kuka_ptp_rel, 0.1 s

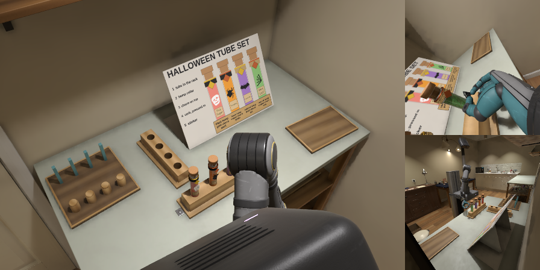R joints 31 40 -25 138 -19 -71 123, 377 -313 98, 100 -1 -9, -4 -92 -40, 1, tips 15 28 90, 15 48 92, 5 36 57. Torso joints 597. Base. Camera -71 211 960, 55 -39 -74, -57 -82 0

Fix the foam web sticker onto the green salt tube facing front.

PTP_REL {A1 -0.19, A2 0.21, A3 0.34, A4 -0.48, A5 0.66, A6 0.35, A7 0.07}
GRIP(0.2)
